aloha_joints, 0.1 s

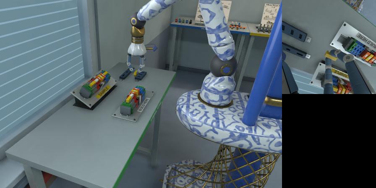R joints -10 18 -25 112 9 52 -102, 460 -78 108, 0 -1 -100, 12 99 -1, 81, tips 0 -119 120, 12 5 149, -12 5 149. Torso joints 508. Base. Camera 217 919 551, 18 -85 -49, -97 -23 4
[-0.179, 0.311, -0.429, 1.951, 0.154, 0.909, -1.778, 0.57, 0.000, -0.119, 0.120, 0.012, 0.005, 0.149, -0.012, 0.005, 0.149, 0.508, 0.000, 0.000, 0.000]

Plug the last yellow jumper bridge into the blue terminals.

[-0.289, 0.244, -0.394, 2.049, 0.120, 0.876, -1.624, 0.46, 0.000, -0.119, 0.120, 0.007, 0.004, 0.147, -0.007, 0.004, 0.147, 0.508, 0.000, 0.000, 0.000]
